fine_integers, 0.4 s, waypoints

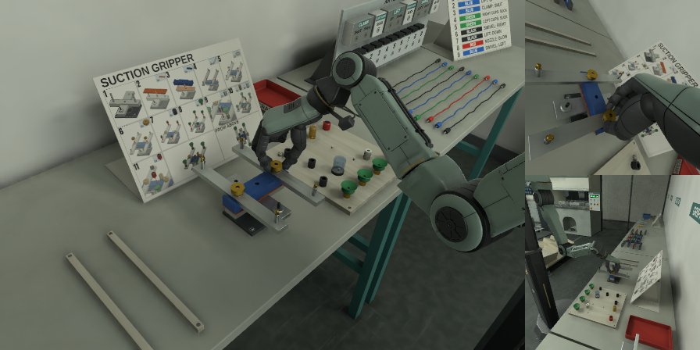R 276 -536 106, 3 -4 -100, 91 -41 4, 21, tips 18 37 148, 31 77 150, 8 76 149, -13 49 76. Base. Camera 611 143 669, -32 -71 -62, -93 36 6
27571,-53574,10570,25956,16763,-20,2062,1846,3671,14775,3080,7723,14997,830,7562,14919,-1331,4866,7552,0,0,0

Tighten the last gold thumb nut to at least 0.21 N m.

27710,-53473,10657,29687,8498,-282,588,2098,4566,14552,2994,7031,14802,824,7014,14728,-1330,4971,7055,5,2,4
